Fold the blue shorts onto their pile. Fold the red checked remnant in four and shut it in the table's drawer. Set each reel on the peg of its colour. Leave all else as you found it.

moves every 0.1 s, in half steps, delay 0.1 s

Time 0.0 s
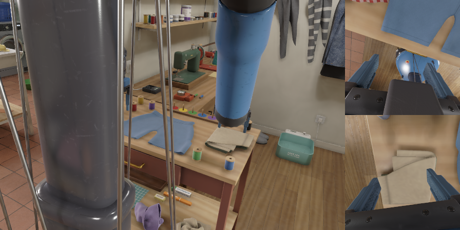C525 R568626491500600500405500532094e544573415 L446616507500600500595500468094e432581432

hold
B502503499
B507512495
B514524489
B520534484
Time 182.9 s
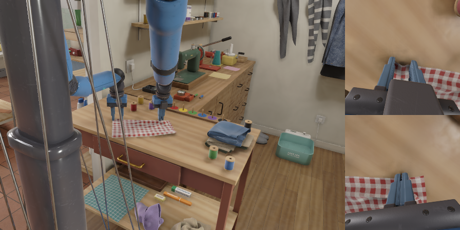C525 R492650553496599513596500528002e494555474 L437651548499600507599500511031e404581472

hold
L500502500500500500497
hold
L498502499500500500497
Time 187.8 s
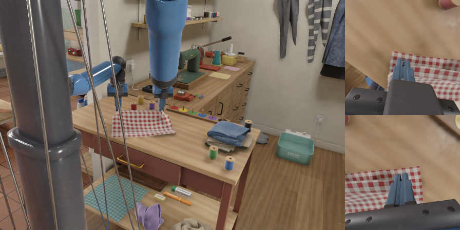C525 R492633550496599514596500528002e494566461 L440633541499599510599499516002e401582465

R509452463502502501500 L506452460
R509456463 L507456458502498501500
R510460461501502498500 L507460456504496499500
R510462459501502498500 L509464452
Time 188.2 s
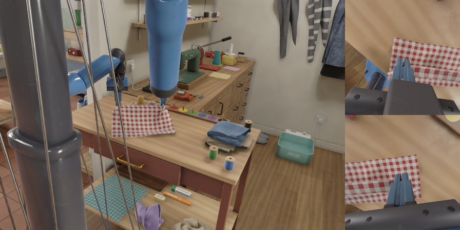C525 R494623542495599515596500527002e495571453 L442622532500599513598498518002e398582459

R512466455502502501500 L509468450503498497500
R512470453 L509470450503496497500
R511476451500502500500 L507476450503496497500
R511484451 L509484450503498497500
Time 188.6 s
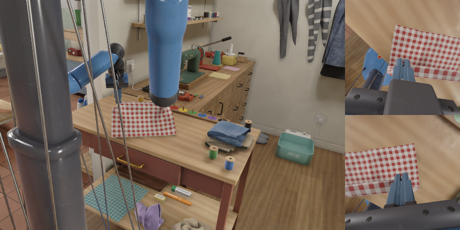C525 R495616534495599517597500525002e495575446 L443616523502599516598495520002e394582455

R510494453 L510494448503500499500
R510500453 L507500450503500499500
R510504453 L509504452503500497500
R512504455 L509506452503500497500
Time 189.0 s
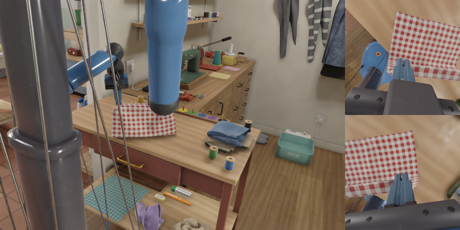C525 R498614523495599517597500525002e495578437 L446614512503598519598493520002e387581450

R509504463 L506504460
R506504472 L504504470
R503502484 L502502484500500500500
hold
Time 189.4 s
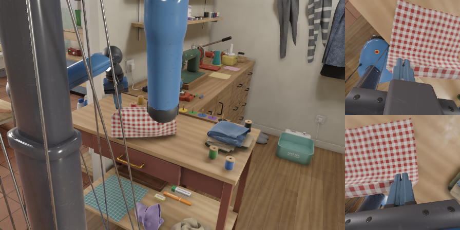C525 R499615515495599516597500525002e495580429 L447615503505598520598491520002e381580448

hold
hold
hold
R499500510 L497502508
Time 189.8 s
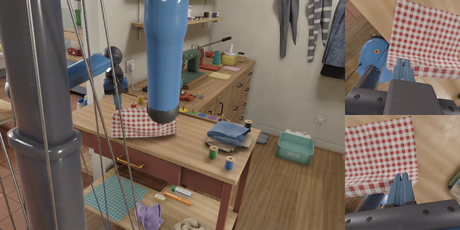C525 R499615515495599516597500525002e495580429 L447615503505598521597491520002e381580448

R497504520 L496504518497500501500
R496506528 L493506527497500503500
R494508534 L492508535497500503500
R493508538 L491510537497500503500
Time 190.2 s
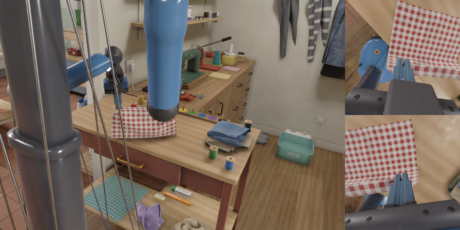C525 R499616518495599516597501525002e495579432 L447616506504598519598492520002e383580448

R493510538 L491510537497500503500
R493512538 L491514537497500503500
R492516540503502499500 L490518539497500503500
R492522540 L490522541497500503500
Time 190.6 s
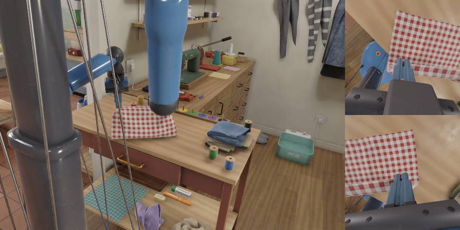C525 R497619527495599516597500525002e495577440 L445619516503599516598494521002e390581451

R492524542502502501500 L490524541496500505500
R492528542 L490528541496500505500
R492530540504502499500 L490530541495500502500
R493532538 L491532537495500502500
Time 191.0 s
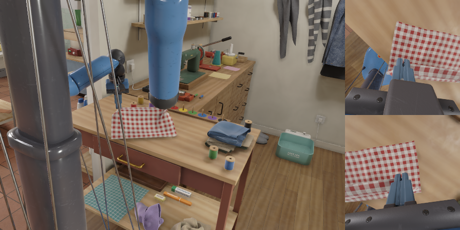C525 R495624535495598517597501523002e495575446 L443624524500599513598497521002e394582455

R494532536504500499500 L492532535495500502500
R494534536 L492536535493502502500
R494538534504500501500 L490538533493502502500
R495538532504500501500 L493538531496502501500
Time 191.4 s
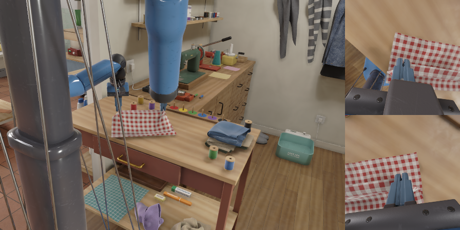C525 R493633544495598519597500523002e495571453 L441633533499600508598499520002e400582462

R494536528504500499500 L494538530496500501500
R495536526504500499500 L493540527
R496538524504500499500 L494538523500500500500
R495534520504500499500 L494536517
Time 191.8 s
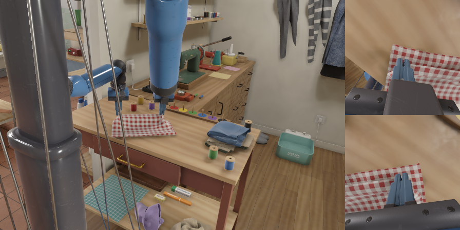C525 R492640549495598521597500523002e494568458 L440640538499600505598500520002e402582466

R497530516 L495532513
R499524510502500501500 L497526509
R500518506 L498520506
R501512504 L499514502
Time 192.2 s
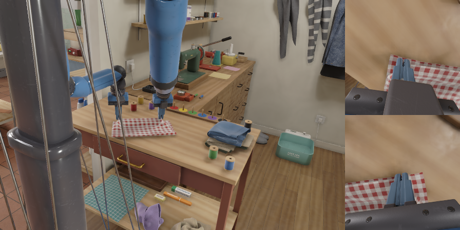C525 R491647552494597523597500523002e494565463 L439647542499600505598500520002e403582468

R500508500 L498510499
R500504500 L498506499
hold
hold
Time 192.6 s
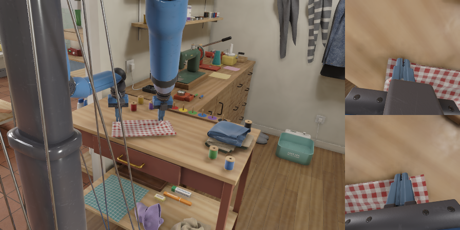C525 R491649553494597523597500523002e494564465 L439650542499600505598500520002e403582469

hold
R500500500500500500540 L500500500500500500540
R500500500500500500540 L500500500500500500540
R503498499500500500540 L498498499500500500540
R501498498500500500540 L498498499500500500537
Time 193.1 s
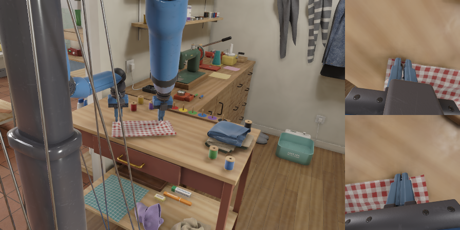C525 R491649553494597523597500523002e494564465 L439650542499600505598500520016e403582469

R498500499500500500540
R498500499501500498540
R500500500501500498527
hold
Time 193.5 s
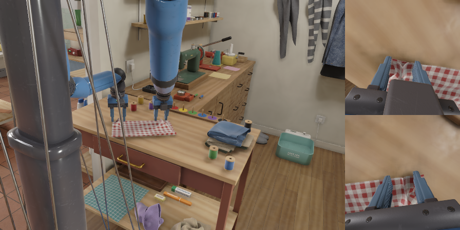C525 R491649553495597523597500523050e494564465 L439650542499600505598500520046e403582469

hold
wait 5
R500496500 L500496500
R502492501 L500492500
R504486501 L498486499
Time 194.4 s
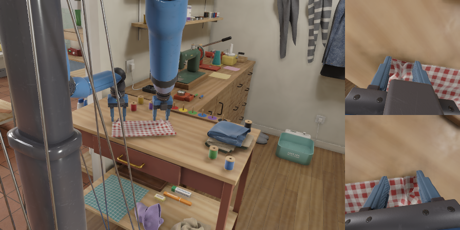C525 R492649553495597523597500523056e494564464 L439649542499600505598500520046e403582469

R504480499 L499480497
R504478499 L499478497
R504482499 L498482499
R502488501 L498488499
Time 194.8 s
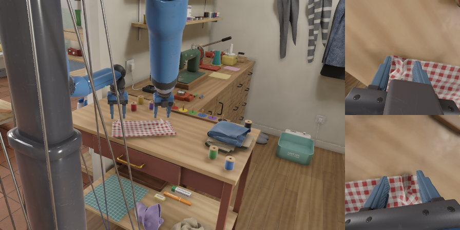C525 R493645553495597523597500523056e494565463 L439645542499600505598499520046e402582468

hold
hold
hold
R501490498501494498495 L502492501502508501495
R502480494501486496500 L504482499502516501500
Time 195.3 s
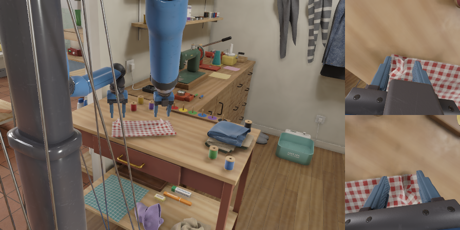C525 R493644553495597523597500524056e495566462 L439644542499600505598500519046e402582468

R505474493503478492495 L507474498502524501495
R505472491501474490500 L508472496502528501500
R505472491501472490500 L508476496504530499500
R505476491501470492495 L510480497504530499500
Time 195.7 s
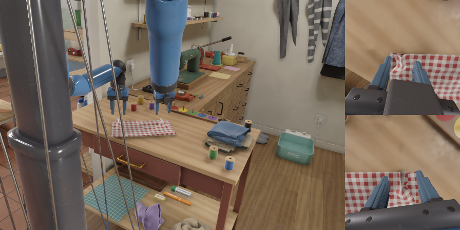C525 R494639552496597524593494537051e495567459 L440639541500600507600500503046e402582467

R508480488499470491500 L510486497504530501495
R513484488499472491500 L511492498504530501500
R517488483499470491500 L514494496504530501500
R518488479499468491494 L515494495506532502495
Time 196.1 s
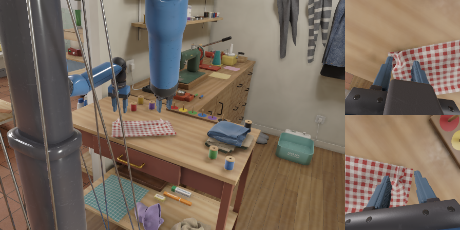C525 R495634550498597523581488557046e495569456 L442636541502599510598500480037e402582466

R521486476498468489500 L515494495506536502495
R526486473498466489500 L517494495506538502500
R529488472498466489500 L518494496508536503500
R530490470497466490500 L521496495508536503500
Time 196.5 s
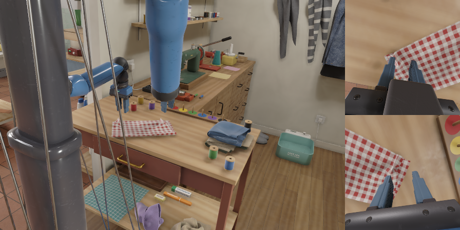C525 R501631544500598522560483578040e496572451 L446635540503599514587504452031e401582464

R530490468497464490500 L521496495506538502500
R532490469498464489500 L521496495506538502500
R532490469498466489500 L521496495508536503500
R532490469497468490500 L519496494508536503500
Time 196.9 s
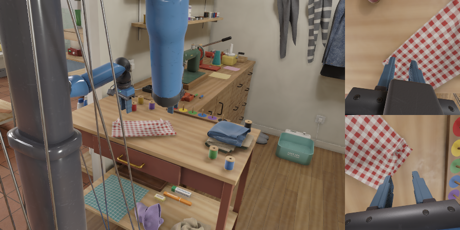C525 R507629538502598520539481590040e498574446 L450634539506598517573508432031e401582464

R530492470497470490500 L519496494508534503500
R529494472499470491500 L517498493506532502500
R528494474499472491500 L517498495506530502500
R525494477499476491500 L517498495506526502500
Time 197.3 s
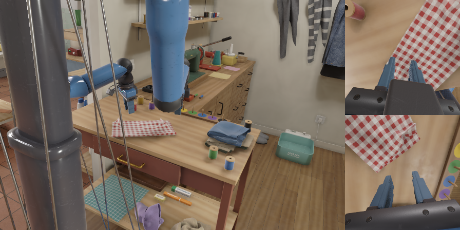C525 R514627531504598520515480597040e499576441 L454633538509597521552513416031e400582463

R522494480498480493500 L514498496506522502500
R519494481498482495500 L511498498504520501500
R516496485499486496500 L510498497502516501500
R510498489499490496500 L507498498502512501500
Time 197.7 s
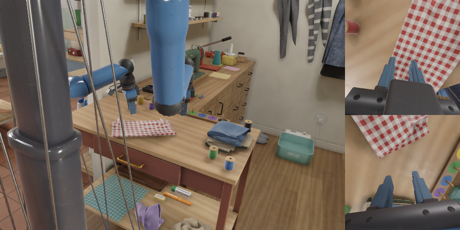C525 R519626526506598520496481598040e500578437 L458633537511597523534518408031e400582462

R506498496499494497500 L503498499
hold
hold
hold
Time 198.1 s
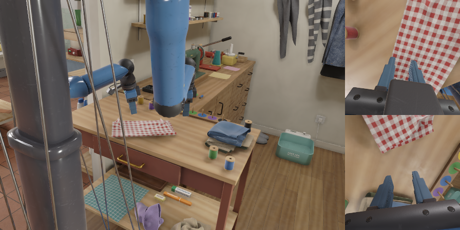C525 R520626525506598519492481598040e500578436 L458633537512597523531518407031e400582462

B497501500
B487501500
B472502500
B458503500
B449505500
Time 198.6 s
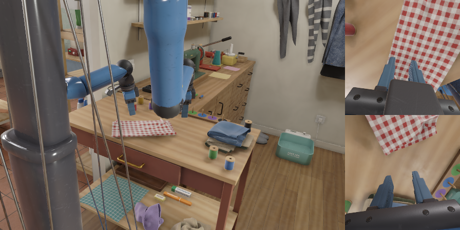C525 R518627522506598519492482598040e496578431 L456634533511597522531518407031e397582457

B443505501
L498496495 B441505501
B444504500
B452504500
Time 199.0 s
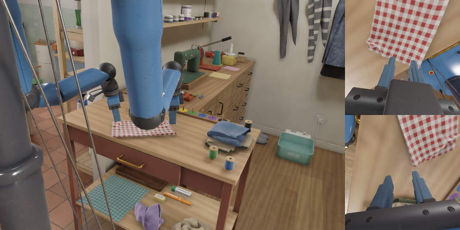C525 R503625499507598520492481598040e483578411 L442632511512597523531518407031e384582437

B463503500
B475502500
B489501500
hold
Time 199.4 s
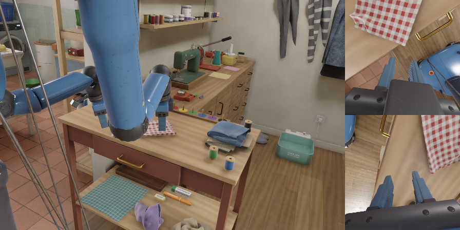C525 R494625485507598520492481598040e474578396 L433632496512597523531519407031e375582422

hold
hold
hold
hold
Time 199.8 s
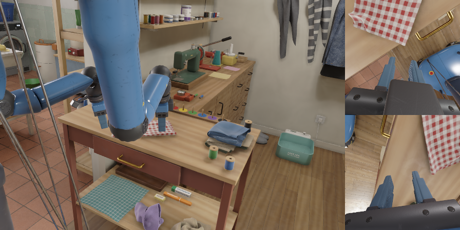C525 R495626486506598519492481598040e474578396 L433633497512597523531518407031e375582422

R497496497501494498500 L501502490504506499497
R499500502499488497500 L507510487506510500507
R501502504499482497500 L510516482508514503500
R500502506499480497500 L514520479509518503500
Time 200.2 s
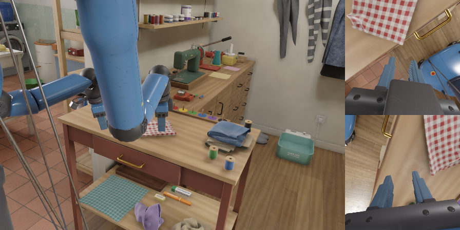C525 R494625485507598519487481597040e474578396 L433634495513596525527521406031e373582420

R501502504498476495500 L515522476510522501500
R499500504498472495500 L516522474512524502500
R497500503498470495500 L516524472512524502500
R499502504498470495500 L518526474512524502500
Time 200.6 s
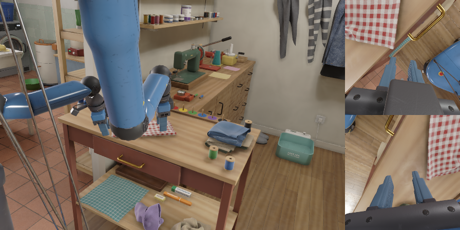C525 R494626486506598519469484594040e474578397 L437639490515594530512529405028e370582417

R499502504498468495500 L518528479512522502500
R500502506496466494500 L521528484512520502500
R500502506496464492500 L523530489512520502500
R498502506498464493500 L522532491509518503500
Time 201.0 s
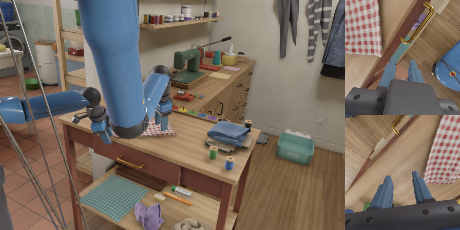C525 R494626488506598518443488582040e474577399 L441646485519591537493538408028e367582415

R498502506498466495500 L524534494509518503500
R498500506498468495500 L527538495511518504500
R498500506498468495500 L527542497511518504500
R499502504498468495500 L527544497511518506500
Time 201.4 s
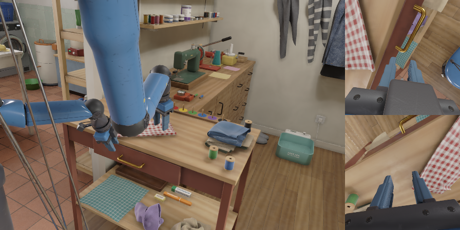C525 R494627489505598518426492567040e474576400 L446653484521589541481544412028e369582417

R501502504498472495500 L527542497511518506500
R501502504498474495500 L524540498509516503500
R499500504498478495500 L522536499509514503500
R499500504499480496500 L520530498507512505500
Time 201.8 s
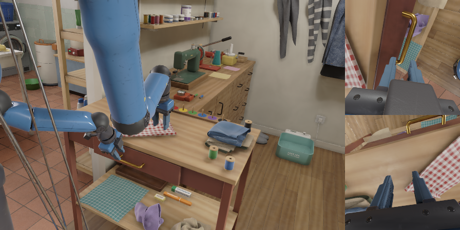C525 R494627490505598517413496548040e475576402 L452662483523586545468550420028e374582420

R499500502499484497500 L515522499506510502500
R500500500498490499500 L509518499504506501500
L506510500502504501500
R500500500500498500500
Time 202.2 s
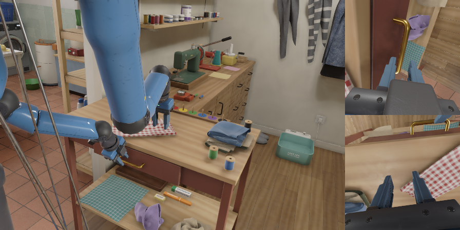C525 R494627490505598517407499538040e475576402 L455668483525585547461553425028e378582422

hold
hold
R500500500501492498500 L501504503
R499500502501484498500 L502512507
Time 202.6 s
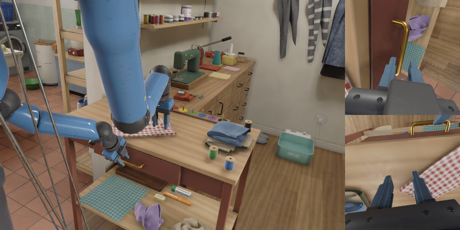C525 R494628490505598517407499537040e475576402 L456668483525585547460553425028e378582422

R499500502499476497500 L504516512
R501500503499470497500 L506518513
R501500503499468497500 L508520513
R501500503499470497500 L506520513
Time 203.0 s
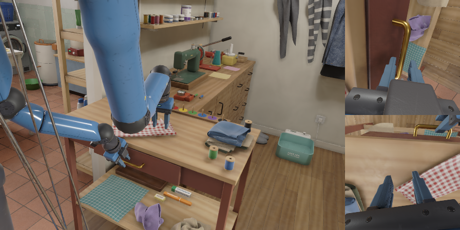C525 R494628491504598517402501520040e475576403 L457672485525585547461553425028e382581424

R500500500501476498500 L505516510
R500500500501482498500 L504512508
R500500500501490498500 L502506505
hold
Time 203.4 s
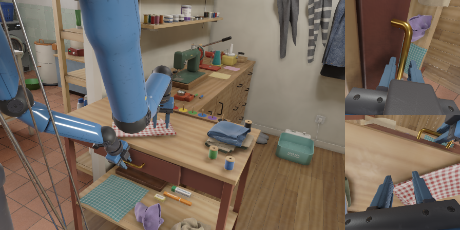C525 R494628491502598518400502500040e475575403 L458676488525585547461553425028e386581427

hold
hold
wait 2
R503500499
L502500501
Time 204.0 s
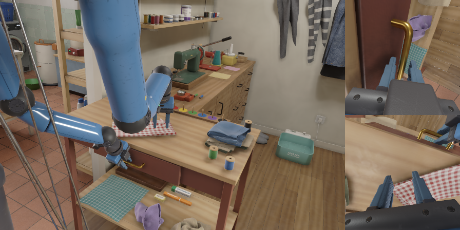C525 R494628491503598518400503500040e475575403 L458676488525585547461553425028e386581427

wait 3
L501498498500500500473
hold
L498500499
hold
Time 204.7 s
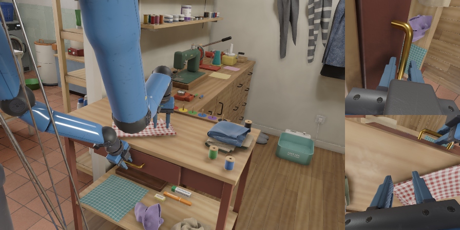C525 R494628491503598518400503500040e475576403 L459676488525585547461553425028e387581428

hold
hold
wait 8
L498502495
L494500492
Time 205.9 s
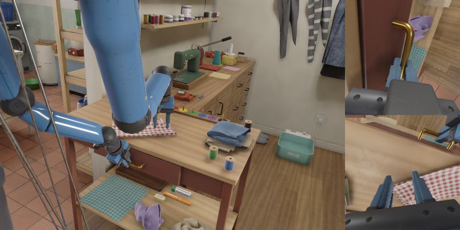C525 R494628491503598518400503500040e475576403 L459676488525585547461553425012e387581428

L492500487
L494500487
L494500492
hold
